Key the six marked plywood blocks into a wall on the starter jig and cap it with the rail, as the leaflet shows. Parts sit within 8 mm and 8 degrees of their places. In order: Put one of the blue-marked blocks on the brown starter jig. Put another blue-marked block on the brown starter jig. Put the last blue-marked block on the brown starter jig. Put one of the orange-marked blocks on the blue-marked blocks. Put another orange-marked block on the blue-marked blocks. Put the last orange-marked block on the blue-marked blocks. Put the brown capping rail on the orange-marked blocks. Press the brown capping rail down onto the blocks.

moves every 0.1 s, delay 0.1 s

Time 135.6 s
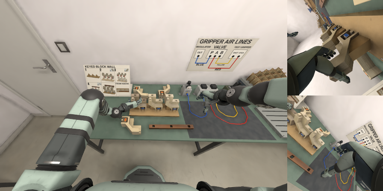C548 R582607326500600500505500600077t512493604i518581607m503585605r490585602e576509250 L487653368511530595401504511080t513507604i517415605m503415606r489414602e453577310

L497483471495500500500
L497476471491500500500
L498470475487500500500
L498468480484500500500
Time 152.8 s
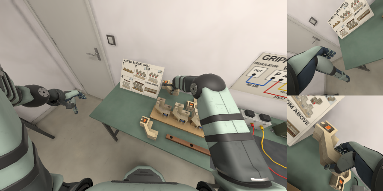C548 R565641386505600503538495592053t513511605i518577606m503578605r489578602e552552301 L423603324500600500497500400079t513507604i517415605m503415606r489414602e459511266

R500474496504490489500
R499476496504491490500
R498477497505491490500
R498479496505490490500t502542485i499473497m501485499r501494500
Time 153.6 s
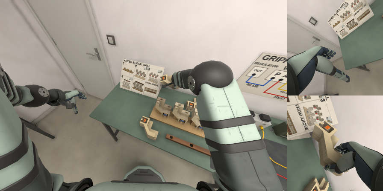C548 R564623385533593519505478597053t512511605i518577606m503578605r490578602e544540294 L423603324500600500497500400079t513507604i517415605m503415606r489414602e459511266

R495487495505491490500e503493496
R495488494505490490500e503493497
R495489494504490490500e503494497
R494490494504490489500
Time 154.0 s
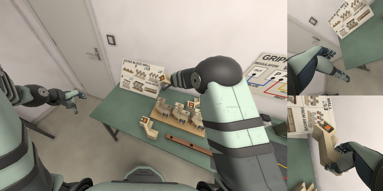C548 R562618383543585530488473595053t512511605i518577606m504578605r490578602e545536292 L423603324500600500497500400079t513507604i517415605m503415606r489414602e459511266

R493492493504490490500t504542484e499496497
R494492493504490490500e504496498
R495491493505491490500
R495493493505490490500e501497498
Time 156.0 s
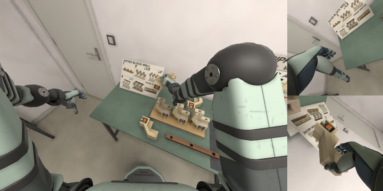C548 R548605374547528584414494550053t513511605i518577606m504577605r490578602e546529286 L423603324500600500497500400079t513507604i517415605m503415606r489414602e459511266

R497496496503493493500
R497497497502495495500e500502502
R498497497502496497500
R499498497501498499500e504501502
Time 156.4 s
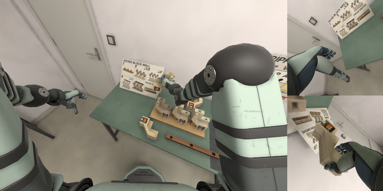C548 R546604373541521589409501542053t513511605i518577606m504578605r490578602e546529287 L423603324500600500497500400079t513507604i517415605m503415606r489414602e459511266

hold
hold
hold
hold
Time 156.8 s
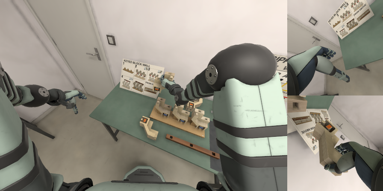C548 R546604373540520589409501541053t514511605i518577606m504578605r490578602e547529287 L423603324500600500497500400079t513507604i517415605m503415606r489414602e459511266

B499500500
B490500500
B475500500
B460501500
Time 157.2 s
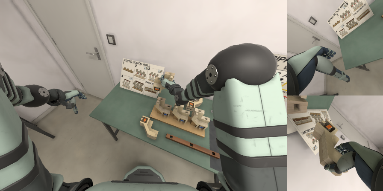C549 R546605372541521589409502541053t514511605i518577606m504578605r490578602e547529283 L423604323500600500497500400079t513507604i517415605m503415606r489414602e459511262

B453501501
R500494492501500500500 B455501501
B467500500
B484500500
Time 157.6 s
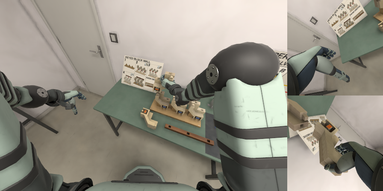C548 R547603374541519589409501541053t514511605i518577606m504578605r490578602e547529291 L423602325500600502497502400079t513507604i517415605m503415606r489414602e459512270

hold
hold
hold
hold
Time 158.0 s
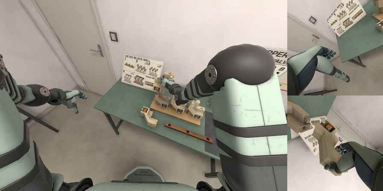C549 R547605373541521589409502541053t514511605i518577606m504578605r490578602e547529285 L423604324500600499497499400079t513507604i517415605m503415606r489414602e458511264

hold
Rt502542484r501494500
hold
hold
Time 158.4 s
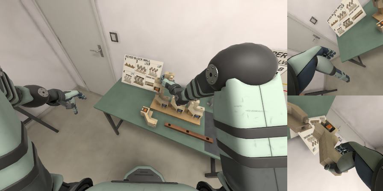C548 R546604373541520589409502541053t513511605i518577606m504578605r490578602e547529288 L423603324500600501497501400079t513507604i517415605m503415606r489414602e459511267

hold
hold
R500499496
R500501497
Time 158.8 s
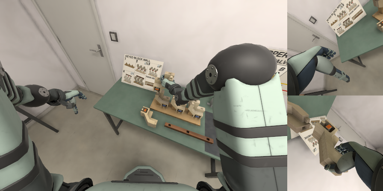C548 R546604373541520589409502541053t513511605i518577606m504578605r490578602e547529286 L423603324500600500497500400079t513507604i517415605m503415606r489414602e459511266

R501506499
R502509501
R501511501
R501511499
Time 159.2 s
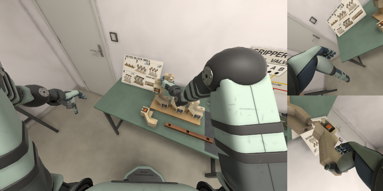C548 R547608374541520589409502541053t513511605i518577606m504578605r490578602e547532289 L423603324500600500497500400079t513507604i517415605m503415606r489414602e459511266

R501511498500500501500
R501510499
R501509499
R501507500
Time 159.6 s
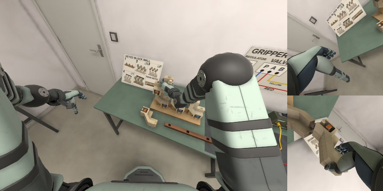C548 R547613374541520589409501541053t513511605i518577606m504578605r490578602e547536292 L423603324500600500497500400079t513507604i517415605m503415606r489414602e459511266

R501505500
R501503500
R500501498500499501500
R500499498
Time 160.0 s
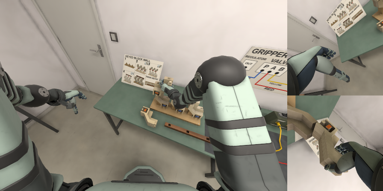C548 R547615374540521589409501541053t513511605i518577606m504578605r490578602e546538293 L423603324500600500497500400079t513507604i517415605m503415606r489414602e459511266

hold
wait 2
R500499498
R500500497501501500500
R500501497
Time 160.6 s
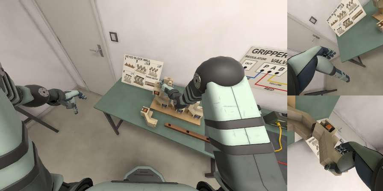C548 R547615374540521589409501541053t513511605i518577606m504578605r490578602e546538293 L423603324500600500497500400079t513507604i517415605m503415606r489414602e459511266

R499501496
R499500497500501501500t504542484
R500500497
R501500498
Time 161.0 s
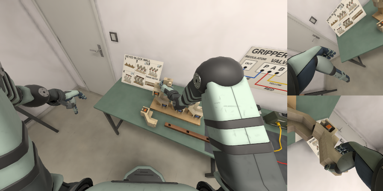C548 R547616373541521589409501542053t513511605i518577606m504578605r490578602e547538294 L423603324500600500497500400079t513507604i517415605m503415606r489414602e459511266

R500501498
hold
R500500498
R500500498
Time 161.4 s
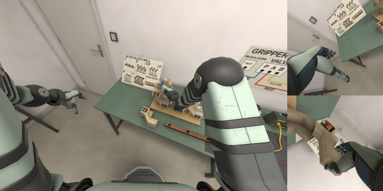C548 R547617373541520589409501542053t514511605i518577606m504578605r490578602e547539294 L423603324500600500497500400079t513507604i517415605m503415606r489414602e459511266

R500501498
R500502499
R500502499
R500501499
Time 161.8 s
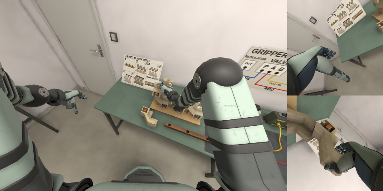C548 R547618373541521589409501542053t514511605i518577606m504577605r490578602e547539295 L423603324500600500497500400079t513507604i517415605m503415606r489414602e459511266

R500500498
R501500498
R501500498
R500500499
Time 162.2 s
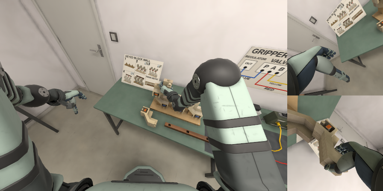C548 R547619373541521589409501542053t514511605i518577606m504577605r490578602e547540295 L423603324500600500497500400079t513507604i517415605m503415606r489414602e459511266

R500501499
R500501499
R500500499
R500500499
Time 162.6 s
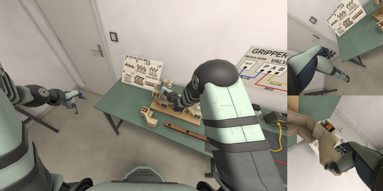C548 R547620373541521589409501542053t514511605i518577606m504577605r490578602e547541295 L423603324500600500497500400079t513507604i517415605m503415606r489414602e459511266

R501500499
R501500499
R500501498
hold
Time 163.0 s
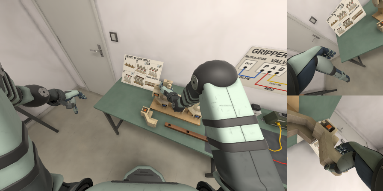C548 R547620373541521589409501542053t514511605i518577606m504577605r490578602e546541296 L423603324500600500497500400079t513507604i517415605m503415606r489414602e459511266

hold
hold
R500501499
hold
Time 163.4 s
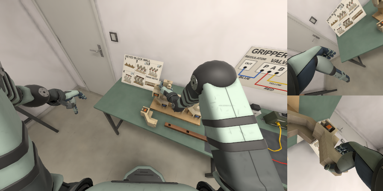C548 R547621373541520589409500542053t513511605i518577606m504577605r490578602e546542296 L423603324500600500497500400079t513507604i517415605m503415606r489414602e459511266

R500502498
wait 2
R500502499
hold
R500499499500500500500
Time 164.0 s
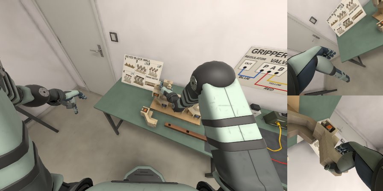C548 R547621373541520589409500542053t513511605i517577605m503577605r490577602e546542297 L423603324500600500497500400079t513507604i517415605m503415606r489414602e459511267

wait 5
R500499499
hold
hold
hold
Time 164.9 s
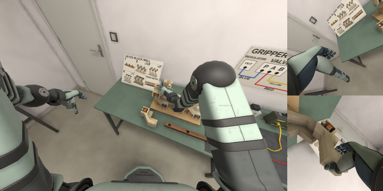C548 R547621373541520589409500542054t513511605i517577605m504577605r490578602e546542296 L423603324500600500497500400079t513507604i517415605m503415606r489414602e459511266

Rt502541485i499475497m501487498
Rt500521496i499488500m501494500r500497500
R501500499t501500500i501500500m500500501r500501500
Rt500499500i500501500m500501500
Rr500501500
Rt500501500i500501501m500501500r500501500
Rt500500499i500502500m500502500r500502500
Rt500497499i500505500m500505500r500506500
Rt500492499i500507499m500508499r500508500
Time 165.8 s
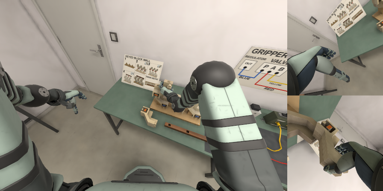C548 R547621373541520589409500542060t513507604i518580606m503580606r490580602e546542296 L423603324500600500497500400079t513507604i517415605m503415606r489414602e459511266

Rt499485500i500508499m500509500r500507500
Rt499483499m500506500r500506500
Rt499486498m500503500
Rt500492497
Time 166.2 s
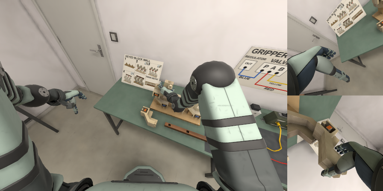C548 R547621373541520589409500542080t512490603i518589604m503589606r490589602e546542296 L423603324500600500497500400079t513507604i517415605m503415606r489414602e459511266

Rt500497498
R500499499t500502501
R500499499t500506502
Rt500506503
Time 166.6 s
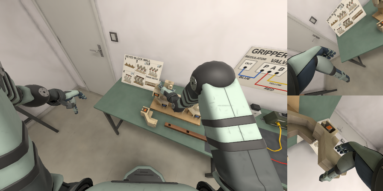C548 R547621373541520589409500542080t512486602i518589604m503589605r490590602e546542296 L423603324500600500497500400079t513507604i517415605m503415606r489414602e459511266

Rt500506502m500499500r500499500
Rt500505502r500498500
Rt501504501i500499501m500498500r500498500
Ri500498501m500497500r500498500
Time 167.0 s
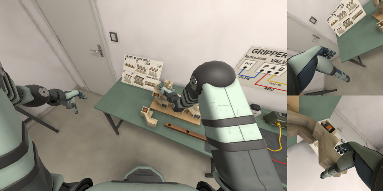C548 R547621373541520589409500542080t512493604i518589604m503589605r490588602e546542296 L423603324500600500497500400079t513507604i517415605m503415606r489414602e459511266

Rm500498500
Ri500499500
hold
hold
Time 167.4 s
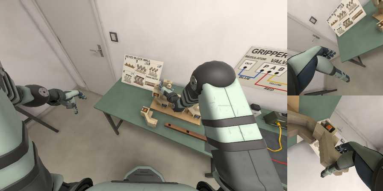C548 R547621373541520589409500542080t513494604i518586605m503587605r490587602e546542296 L423603324500600500497500400079t513507604i517415605m503415606r489414602e459511266

Rt500499500
hold
hold
R501499499
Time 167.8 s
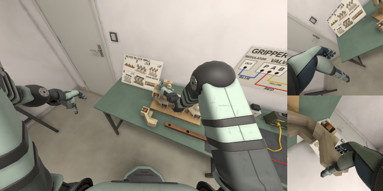C548 R547621373541520589409500542080t513493604i518586605m503587605r490587602e546542296 L423603324500600500497500400079t513507604i517415605m503415606r489414602e459511266

hold
Rt499499499
hold
hold
hold
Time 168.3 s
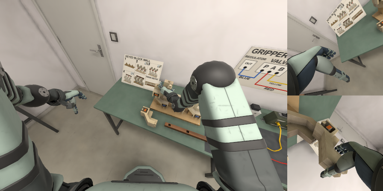C548 R547621373541520589409500542080t513492604i518586605m503587605r490587602e546542296 L423603324500600500497500400079t513507604i517415605m503415606r489414602e459511266

hold
Rt500506501i500496501m500498500r500498500
Rt500509501i500493500m500495500r500496500
R501500499t500506501i500494500r500496500
Rt500501501i500496500m500495500r500495500
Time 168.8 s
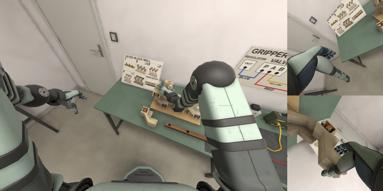C548 R547621373541520589409500542070t513498604i517580605m503583605r490584602e546542296 L423603324500600500497500400079t513507604i517415605m503415606r489414602e459511266

Rt500498500i500495500m500495500r500495500
Ri500495500m500495500r499495500
Ri500495500m500495500r499495500
Ri500495500m500495500r500495500
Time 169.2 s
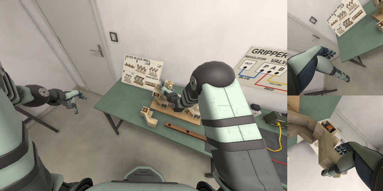C548 R547621373541520589409500542067t513496604i517575605m504577605r489578602e546542296 L423603324500600500497500400079t513507604i517415605m503415606r489414602e459511266

Ri500499500m500495500r500495500
Rm500495500r500495500
Rm500495500r500495500
Rt500511501i500494500m500498499r500495500
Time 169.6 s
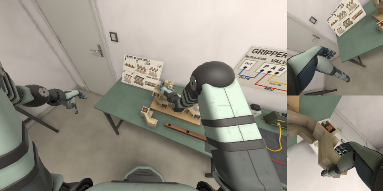C548 R547621373541520589409500542065t513496604i517574605m504572605r489572602e546542296 L423603324500600500497500400079t513507604i517415605m503415606r489414602e459511266

Rt501529500i500485499m500494499
Rt502544495i500477497m500489498r500495499
Rt502540493i500475496m500486497r501492499
Rt502539491i499471494m500483496
hold
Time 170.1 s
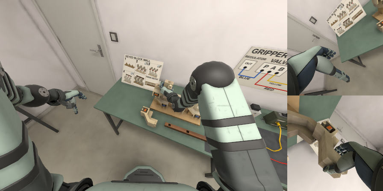C548 R547621373541520589409500542054t514505605i517572605m503571605r490571602e546542296 L423603324500600500497500400079t513507604i517415605m503415606r489414602e459511266

hold
Rm501484497r500491499
hold
R501498499500500499500
R500497499
R500496499499500498500
R500496499499499498500t500540491
